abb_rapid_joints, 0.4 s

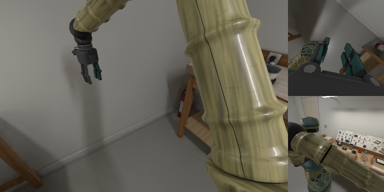R joints 144 5 23 85 -19 -63 2, 811 -72 238, 0 0 -100, 40 -92 0, 46. Torso joints 553. Base. Head -26 35. Camera 129 -39 568, 73 -35 -58, -44 -90 0
MoveAbsJ [144.1,5.0,23.2,85.3,-19.2,-63.4,1.7], vmax, fine, tool0;
g_MoveTo 46.0;
Set_torso [552.8];
Set_base [0.0,0.0,0.0];
Set_head [-25.8,35.4];

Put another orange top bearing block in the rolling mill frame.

MoveAbsJ [144.2,5.0,23.2,85.4,-19.3,-63.4,1.7], vmax, fine, tool0;
Set_base [89.3,-0.1,-0.1];
Set_head [-25.7,35.4];
